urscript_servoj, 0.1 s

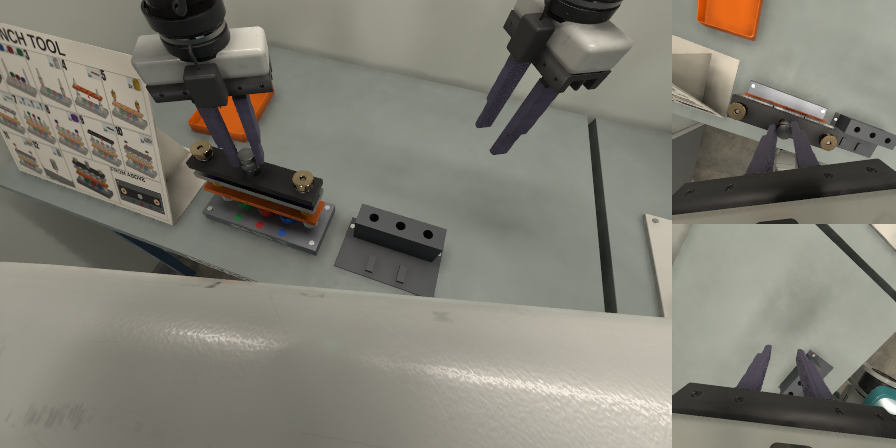R joints 126 37 -126 97 -63 75 123, 478 -210 197, 0 0 -100, -97 -24 0, 46. L joints 111 43 -103 112 -76 85 -99, 412 168 184, 0 0 -100, 23 -97 0, 27. Torso joints 407. Base. Head 5 62. Camera 134 5 507, 47 4 -88, 9 -100 0
servoj([2.1924, 0.6385, -2.2029, 1.6852, -1.0976, 1.3154, 2.1539]) # right
rq_move(163) # right
servoj([1.9298, 0.7424, -1.8038, 1.9557, -1.3228, 1.4879, -1.7360]) # left
rq_move(202) # left
set_torso([0.407])
set_base([0.000, 0.000, 0.0000])
set_head([0.0870, 1.0834])

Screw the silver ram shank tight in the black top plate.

servoj([1.8893, 0.7483, -1.7545, 1.9564, -1.3437, 1.5180, -2.1898]) # left
rq_move(222) # left
set_base([0.000, 0.000, 0.0002])
